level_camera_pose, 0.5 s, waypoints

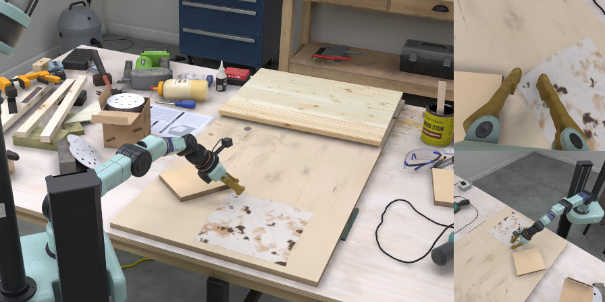R 50 1019 1649, 64 72 25, 37 -1 -93, 30. Camera 1077, 1 48 88, 100 -2 0
R513755662564572525537499407030

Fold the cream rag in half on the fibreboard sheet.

R512761663565572525537499407030
